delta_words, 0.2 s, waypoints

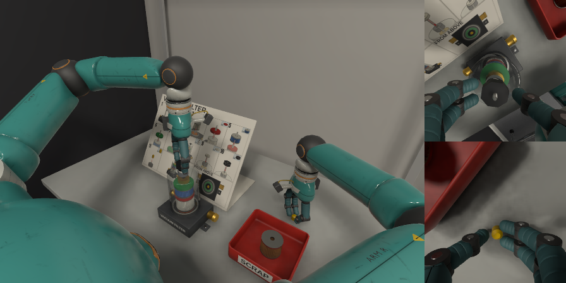R 252 542 503, 0 100 0, -14 0 99, 13, tips 0 -17 145, 12 14 147, -12 13 147. L -78 358 518, 0 100 -1, 26 -1 -97, 43, tips 0 31 145, 12 -30 147, -12 -29 147. Base. Camera 563, 0 50 87, 100 0 0

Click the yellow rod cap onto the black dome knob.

R down 1 tipaway 0 close 8t500504500i500495500m500494500 L right 1 down 1 away 1 ccw 28 open 1t500501500i500500500m500500500 B500500500
